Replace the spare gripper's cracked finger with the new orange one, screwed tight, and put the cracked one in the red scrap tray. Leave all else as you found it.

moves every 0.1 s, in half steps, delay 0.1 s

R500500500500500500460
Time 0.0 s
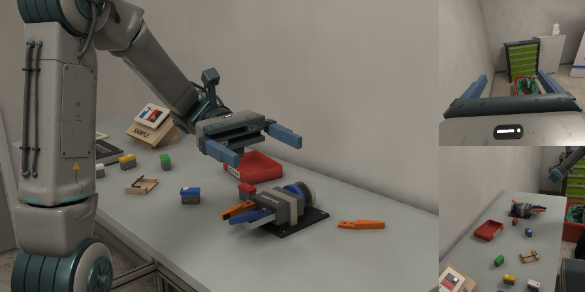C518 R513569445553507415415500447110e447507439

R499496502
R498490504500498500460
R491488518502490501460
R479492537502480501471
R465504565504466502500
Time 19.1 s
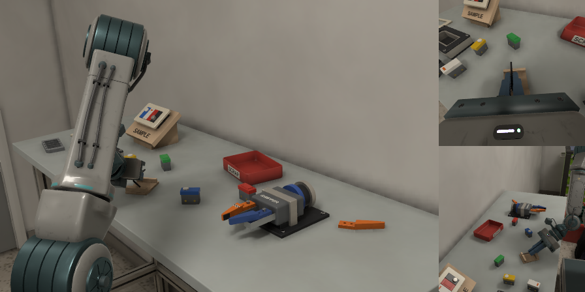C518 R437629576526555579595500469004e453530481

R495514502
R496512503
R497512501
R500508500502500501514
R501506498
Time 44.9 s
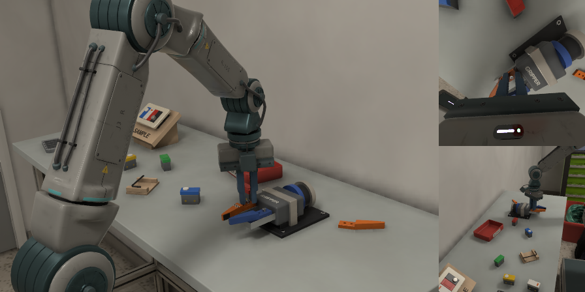C518 R505622513500600500600500497013e466515450

R500502500
hold
R500502500500492500500
R500502500500450500500
R500502500500406500500
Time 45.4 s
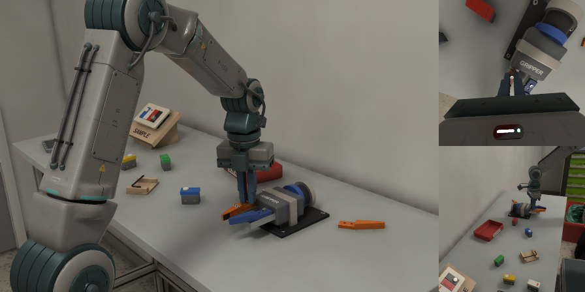C518 R506622513500600500593500464007e465515452

R500502500500380500500e523502485
R500502500499374497500
R500502500499372497500
R500500500498372499500
R500500500498374499500e529506483
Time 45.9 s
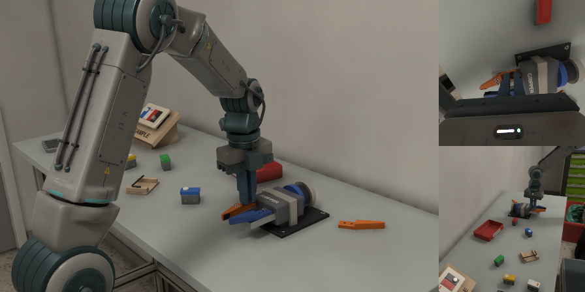C518 R505622513501600500581499558007e469515449

R502500501500374500500
R501500503500374500500
R501500503500374500500
R501500503499376497500
R501500503501376498500
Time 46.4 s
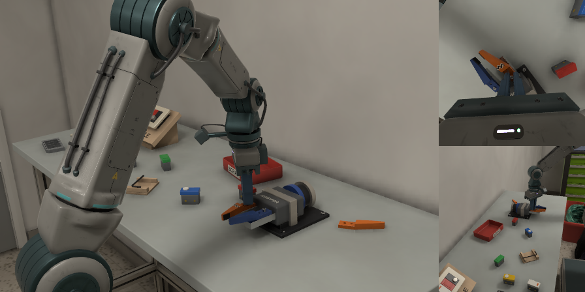C518 R505622513499600500483500599007e476516445

R501500503501376498500e532510481
R501500503501374498500
R501500503501374498500
R501500503499376497500
R501500503499376497500e539518480
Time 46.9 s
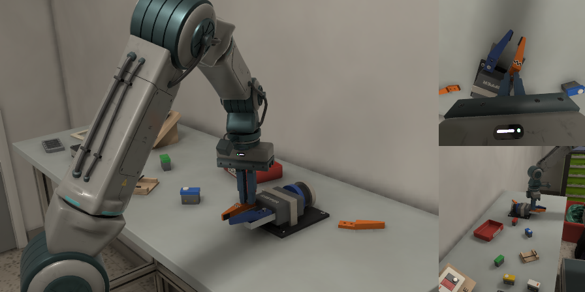C518 R505622513500600500404500529007e483519440

R501500503501376498500
R501500503500374500500
R501500503501374498500
R501500503501376498500e547530479
R501500503501376498500
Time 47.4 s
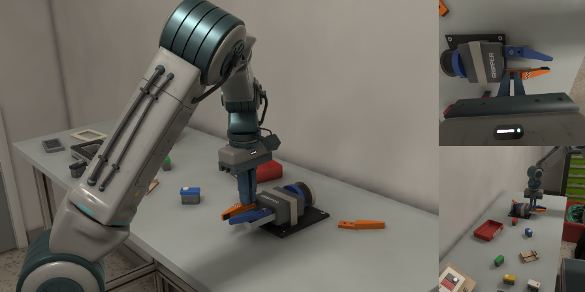C518 R505622513500600500432500427007e493524435

R501498503499376497500
R501498503499376497500e549542482
R501498503500376500500
R501498503500384500500
R501498503501424498500
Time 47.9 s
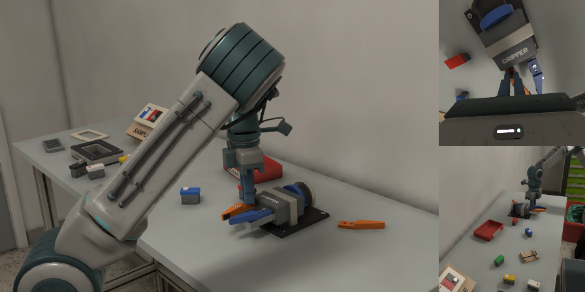C518 R505622513500600499535499406007e505534430

hold
R502498501502494501500
hold
hold
R502500501501502498515
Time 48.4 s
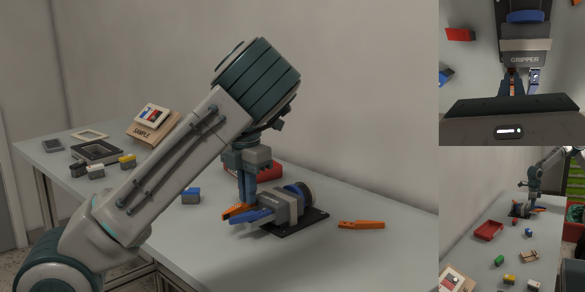C518 R505622513499600500565500424007e509537429

R502500501501502498505
R500500500
hold
R500500500500508500500
R500498500499550502500
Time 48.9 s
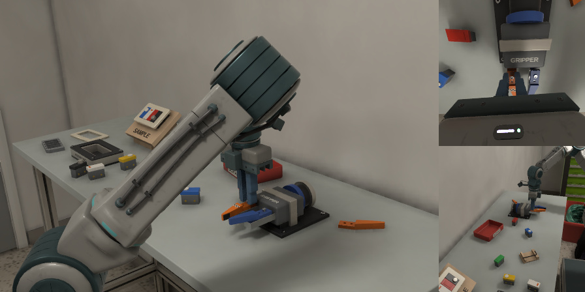C518 R505622513500600500564500423012e509537429

R499496502499594502500
R497496501499620502500e457460514
R498498499502624501500
R501500498502624501500
R500498500502624501500
